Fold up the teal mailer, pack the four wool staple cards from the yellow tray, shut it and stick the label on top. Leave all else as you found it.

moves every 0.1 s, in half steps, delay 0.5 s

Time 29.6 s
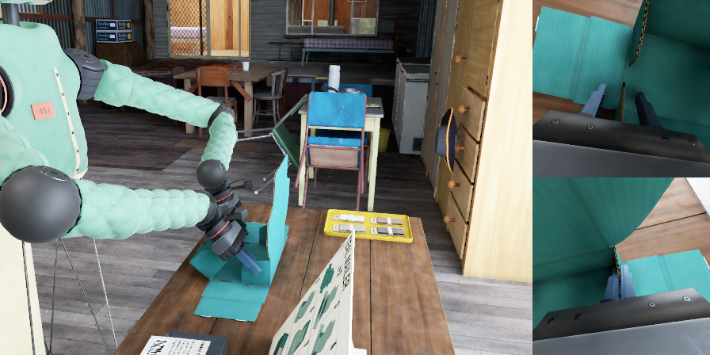C518 R502653532568572487481500402002e416570432 L492660594543590492481500402052e462592722

L537512492499500487500e504512487
L516510496499500493479
L500508500
L497510500499500496500
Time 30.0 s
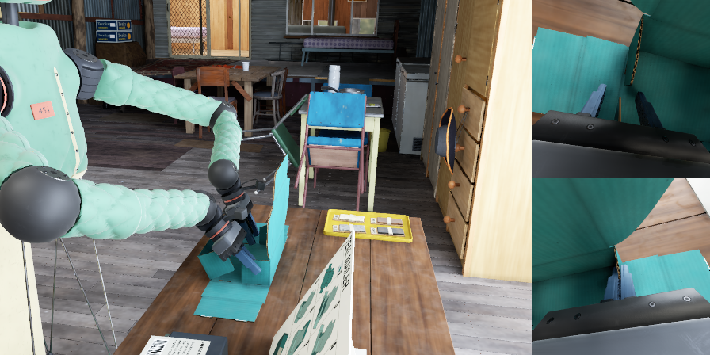C518 R502653532568572487481500402002e416570432 L499660592543590491481500402051e463591721

L499512499
L499516499
L499520499
L499522499
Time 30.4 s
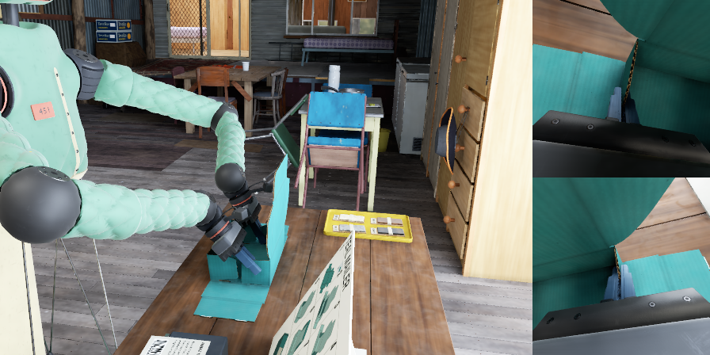C518 R502653532568572487481500402002e416570432 L506661591547588491481500402003e464591719

L499524499
hold
hold
R500502500501500507526
R500490500503500511500
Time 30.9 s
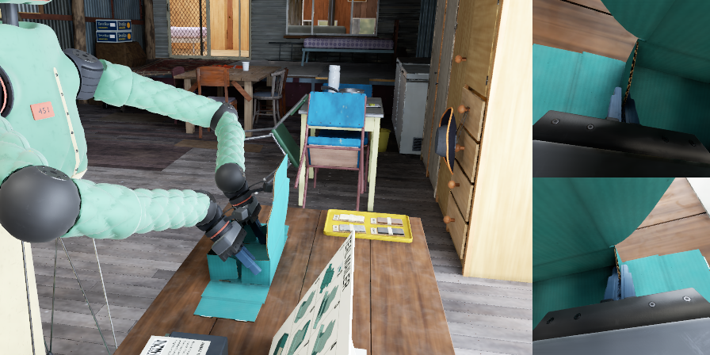C518 R502653532568572487481500402002e416570432 L506661591547588491481500402003e464591719

R493464501504500518500
R482436498503500523510
R472426488505498528500
R466436474507500533500
R465460453508500537500e473444473
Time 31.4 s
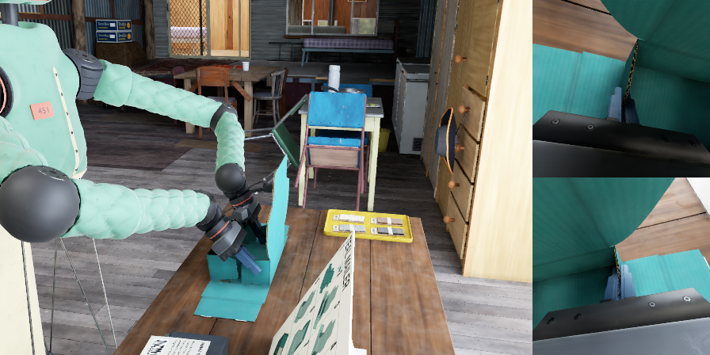C518 R502654532567574487481500402012e416569432 L506661591546588491481500402003e464591719

R465488439507500538494e466464471
R470502429507500538500e462480470
R467508426508500540489e464488474
R466516422507500538500e464496474
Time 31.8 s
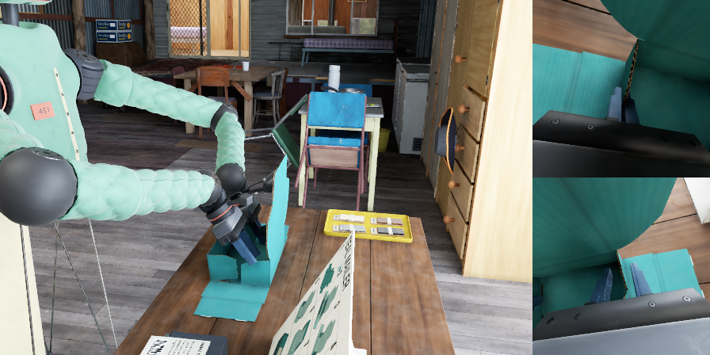C518 R499643531556582489481500402033e415561429 L506661591546588491481500402003e464591719

R466520413505500537490e465494476
R466536410505500531500
R473540415504502524496
R477548428501502516500
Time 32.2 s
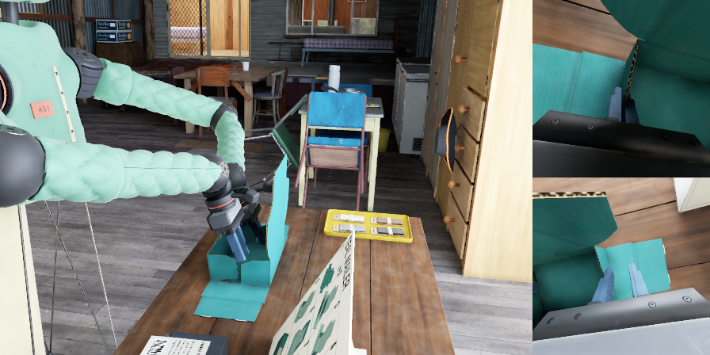C518 R492639520532595494481500402027e407552422 L506661591546588491481500402003e464591719

R485544447501500507500
R492526472
R497508491
hold
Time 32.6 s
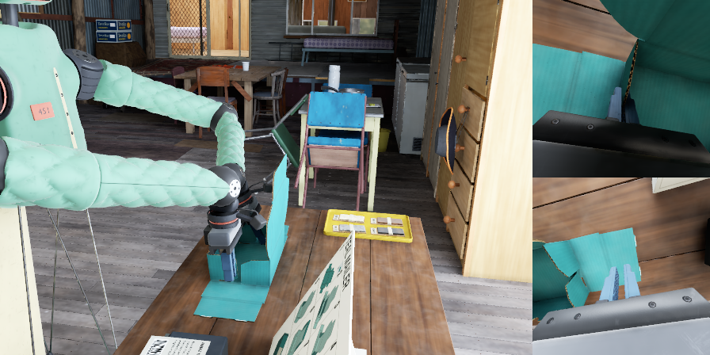C518 R485644502507600499482500402011e398551416 L506661591546588491481500402003e464592719

hold
R499498501
hold
hold
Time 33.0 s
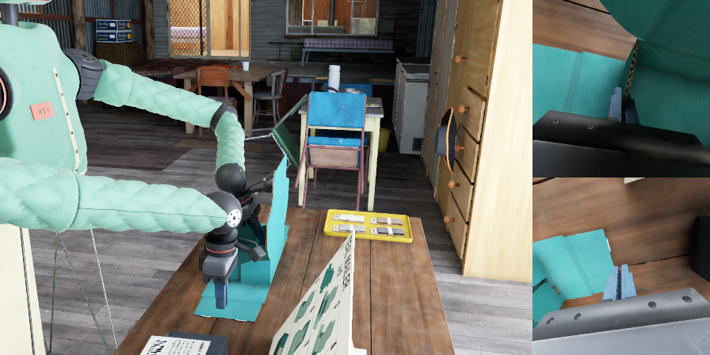C518 R481653490500600501481500402004e392554413 L506661591546588491481500402003e464591719

R500500503
hold
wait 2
R496522501500502500500
R493544501
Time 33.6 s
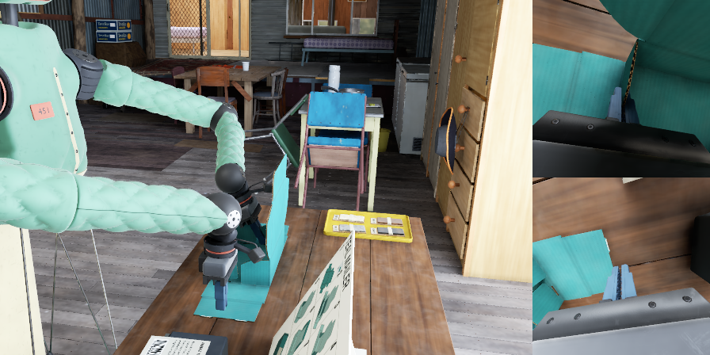C518 R481653490500600500481500402004e392554413 L506661591546588491481500402003e464591719

R494546503500502500500
R497530506
R500516506
R500510506
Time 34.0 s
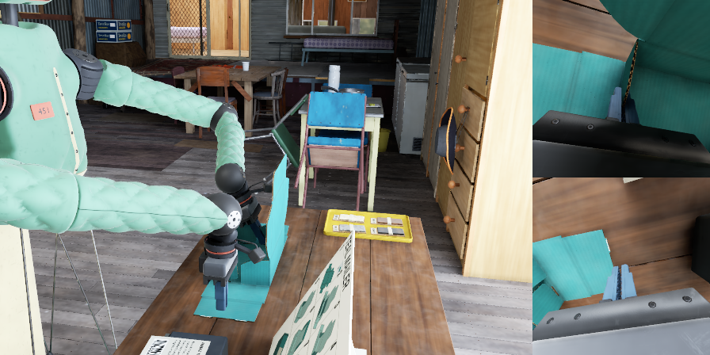C518 R482654491500600500481500402004e392555413 L506661591546588491481500402003e464591719

R500508506
R499506504
R500502506e514502509
R500502508e520498512
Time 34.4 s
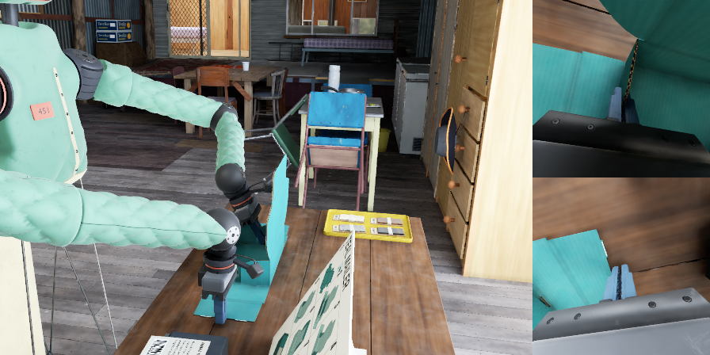C518 R481663491500600500480500402004e393559414 L506661591546588491481500402003e464591719

R500502508e514504509
R499500507
R500494506 L497522500
R500484506506500500500
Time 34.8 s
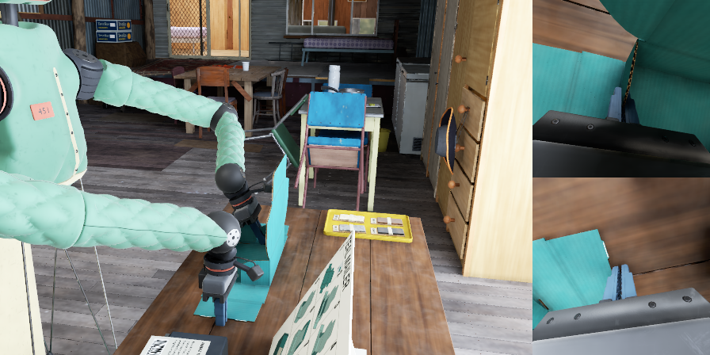C518 R481664492500600500480500402005e394559415 L506661591546588491481500402003e464591719

R500474506517500497500
R500470508527500493500
R501470513534500492500
R503468517538500491509
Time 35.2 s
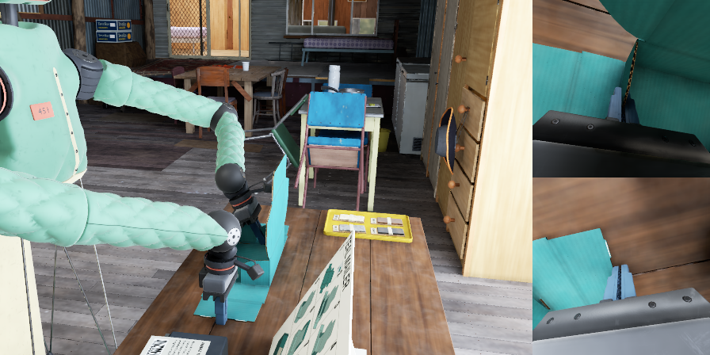C518 R481664493500600500480500402003e395559415 L506661591546588491481500402003e464592719

R503472520540500492500
R504476524540500492524
R505482531537500492500e476522493
R508482537530500493516
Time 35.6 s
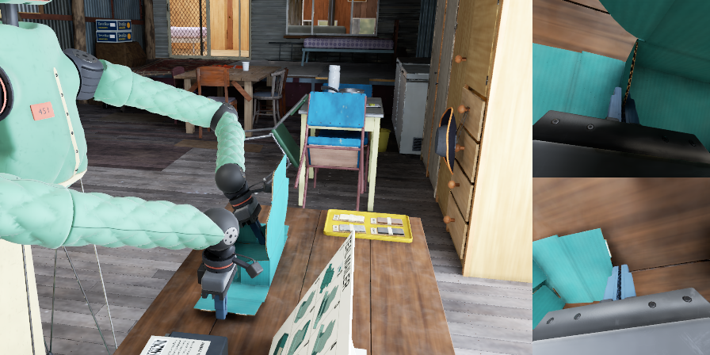C518 R481659493502599513480513403003e390559412 L506661591546588491481500402003e464592719

R508466537521500496500
R507450541514502497515
R506444550509502497500
R511450560506500497513
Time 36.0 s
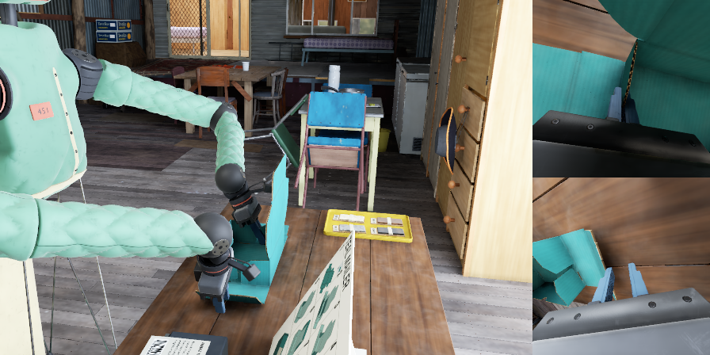C518 R482654497508590542482543411026e379563408 L506661591546588491481500402003e464591719

R513462571504500499500e548496520
R516474582504500499500e556502526
R517494589504500499500e563514533
R517512592504500499500e570520540
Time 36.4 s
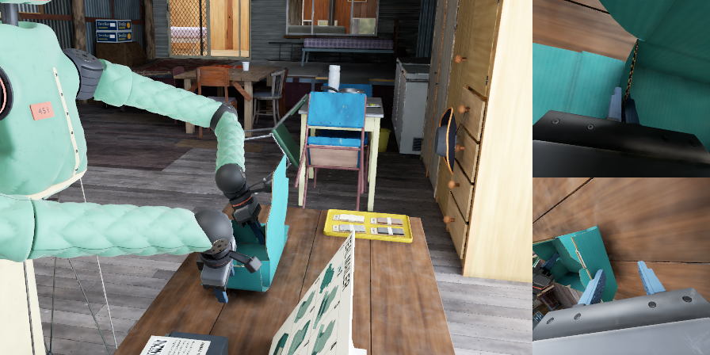C518 R484646504510585552482553417057e378564407 L506661591546588491481500402003e464591719

R515530586503500500500
R512538572500500500492
R508530554493500501500
R505516534483500503486
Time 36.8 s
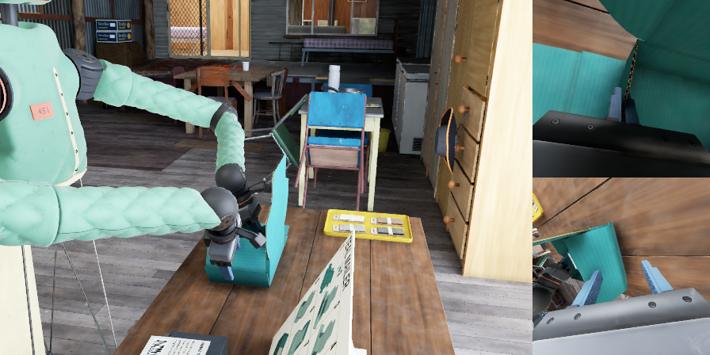C518 R487639522512583555483556419070e388563412 L506661591546588491481500402003e464591719

R500512517472498505500
R499516507465498507493
R499518501463500508500e563464542
R497520500462500509494
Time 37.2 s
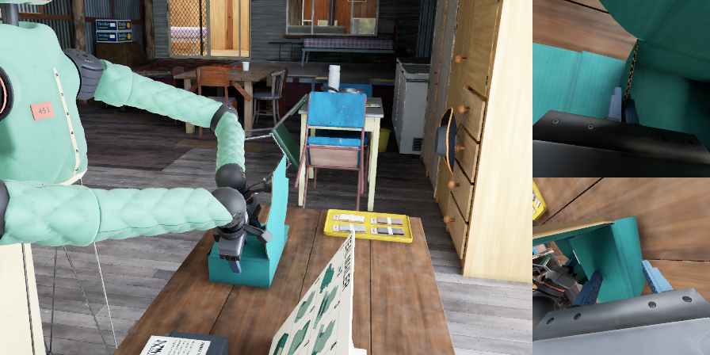C518 R490645536512582556483557420070e397567417 L506661591546588491481500402003e464592719

R497520497460500508500
R499520499463500505493
R501522493465502495500
R506530494466502483495
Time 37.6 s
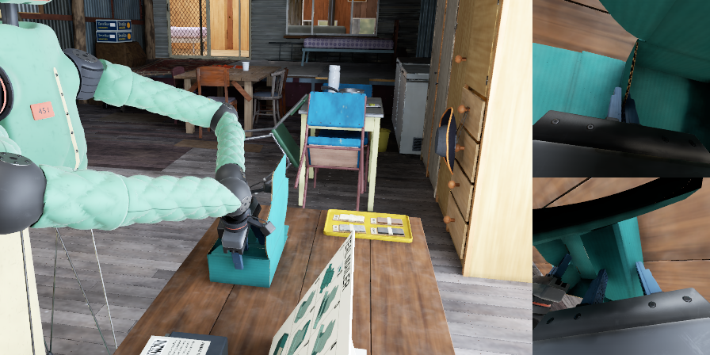C518 R491648539508592538481539410050e408563424 L506661591546588491481500402003e464592719

R507532493473502473500
R509530492485500467489
R506522489491500465500
R507518490493500465474
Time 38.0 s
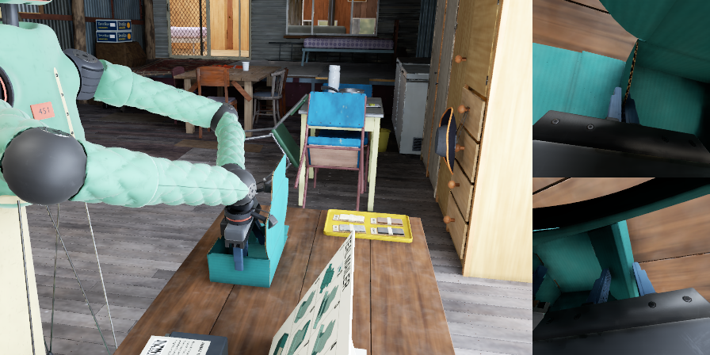C518 R491652538505600509480510403038e422554435 L506661591546588491481500402003e464592719

R507508487493500467500
R507504487493500467500
R504506496496502479500e500516503
R501506496
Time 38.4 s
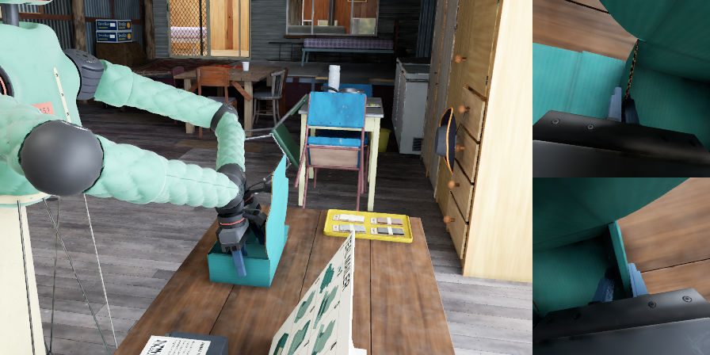C518 R492657536523597495480499402025e424553437 L506661591546588491481500402003e464592719

hold
hold
R503514497499502496508
R504524496
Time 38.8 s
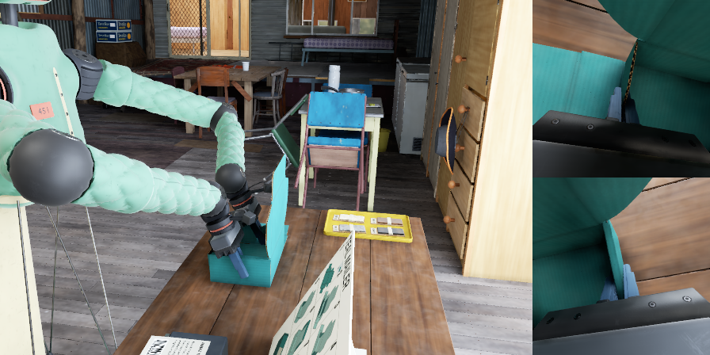C518 R494657534544590491481500402009e422556435 L506661591546588491482500402003e464592719

R504532496
R504540496
R501530496500502500508
R499530496
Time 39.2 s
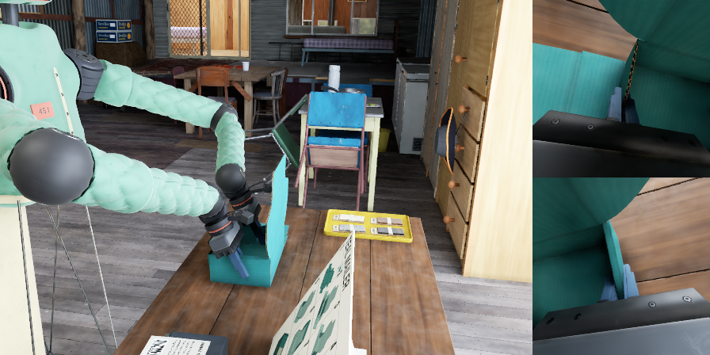C518 R494657534545589491480500402009e422556435 L506661591546588491482500402003e464592719

R500534494
R501540496
R503544494
R503548494
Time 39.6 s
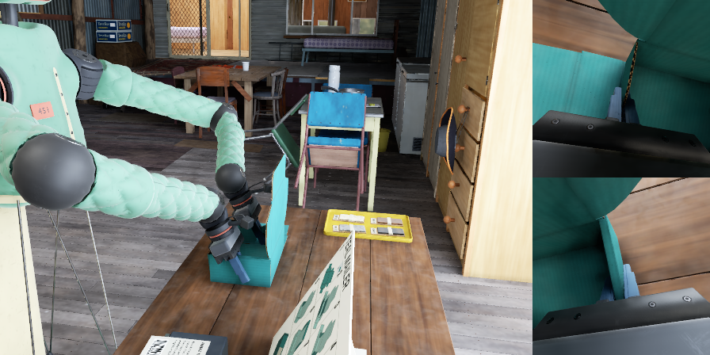C518 R494661534545589491480500402010e422558435 L506661591546588491482500402003e464592719

hold
R506546494
hold
hold
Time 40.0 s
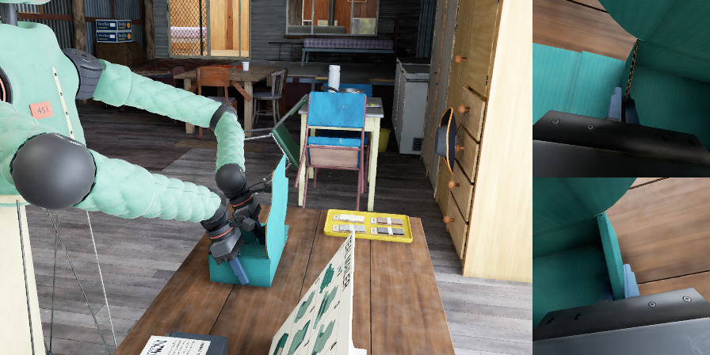C518 R494661534543590491480500402010e422558436 L506661591546588491482500402003e464592718

R507512493497500489514
R506478494497500489517
R501436496496502484500
R490402498497500486507e487452484
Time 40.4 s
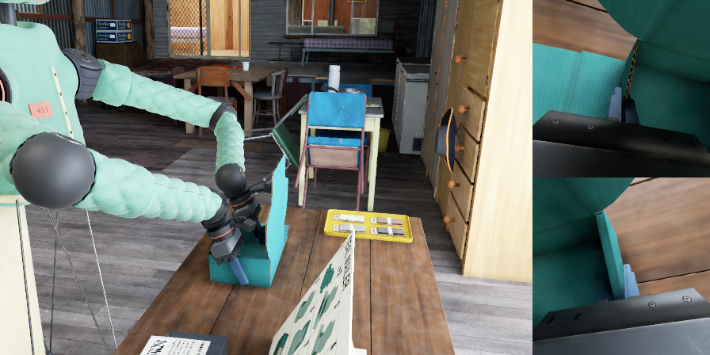C518 R493662534541591492480500402010e422558436 L506661591546588491482500402003e464592718

R480394497500492486500
R485404490502484487507
R492434477503474486500
R502462473503468486507
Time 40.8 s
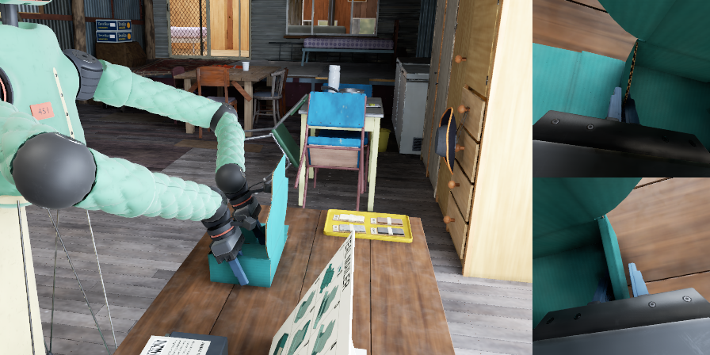C518 R494659534543590491480500402027e422558435 L506661591546588491482500402003e464592719

R503476469504464487500
R503478472504466487507
R503478472506464486500
R502478473506464486506e447484465 Le500514492
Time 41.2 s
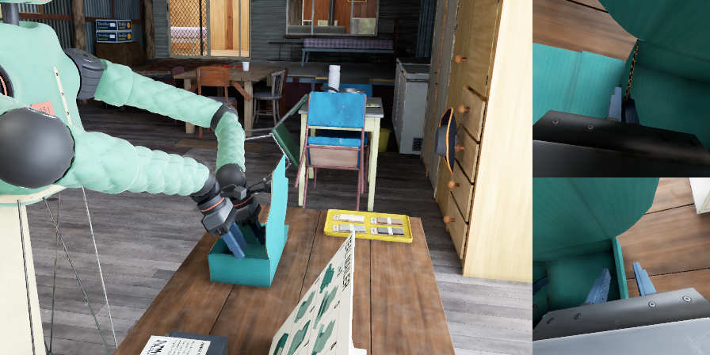C518 R492638531553585496490502400041e413546427 L506661591546588491481500402003e464591719

R502478470504464487500
R502478473504466487507
R503480475504466487500
R506480475504466487506
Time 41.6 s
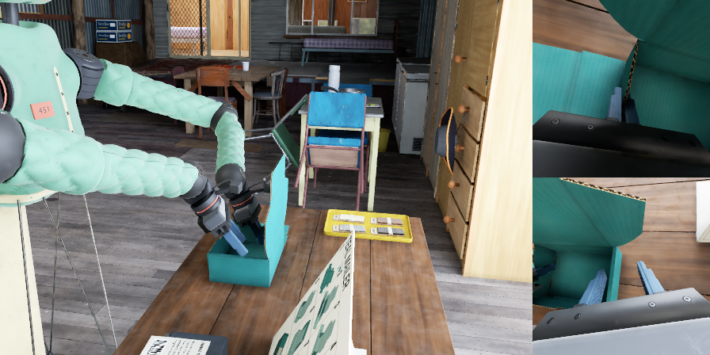C518 R493634526559580511513504401055e403544419 L506661591546588491481500402003e464591719

R516478482504466487500
R531478492504468487500
R558484516503478492500
R577494539501490496496
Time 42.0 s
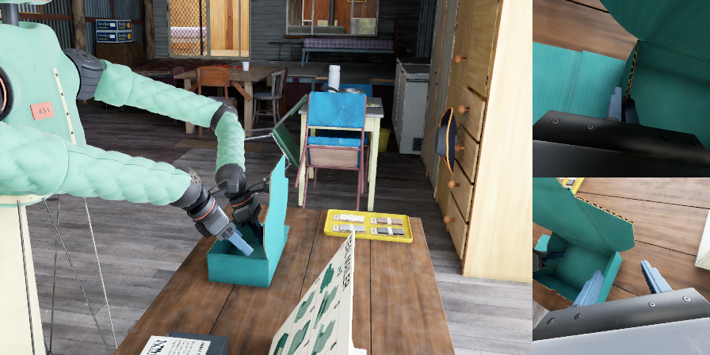C518 R493629520561573529538505408068e391539412 L506661591546588491481500402003e464591719

R580500550500496500500
R565502543500498500468e581484555
R528496534e548502532
R494498528500502500467e517520509
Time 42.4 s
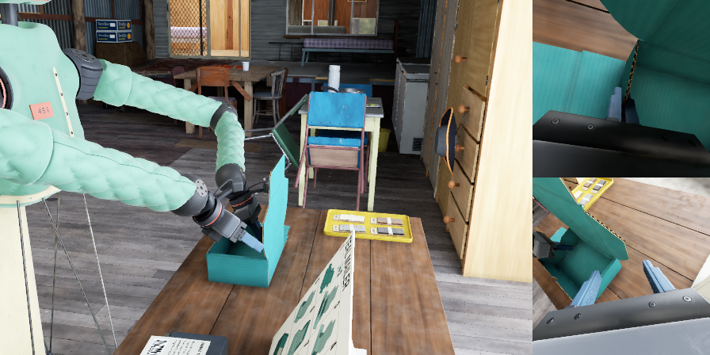C518 R500625517558566547560503420074e390529413 L506661591546588491481500402003e464591719

R477500525500506500500e503540497
R478502527500510500500
R486500520497520500500
R493500510497530500497
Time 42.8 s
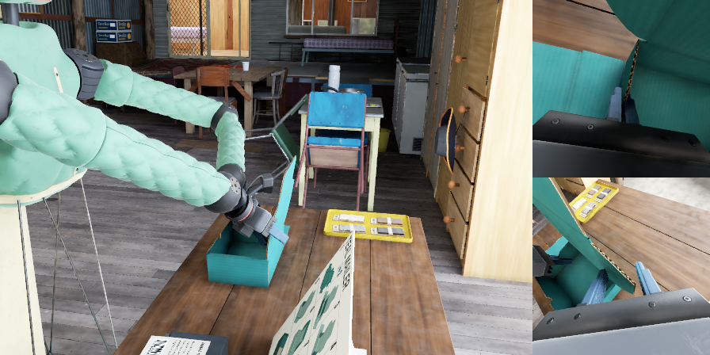C518 R513625526557566548562503422043e404526421 L506661591546588491481500402003e464591719

R494500506497536500500
R496498501499538499500
R497498503499536499500
R491498503499530499513
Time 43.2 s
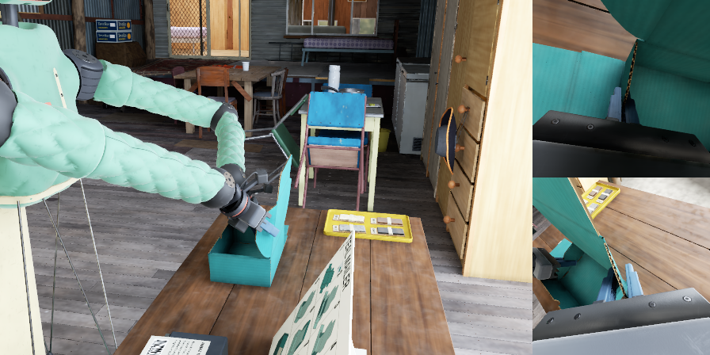C518 R510625530559566546559503419017e403532420 L506661591546588491482500402003e464591719

R463496511499518499500
R436496520500508500538
R432496542e507516507
R450496563500500500521e532512522
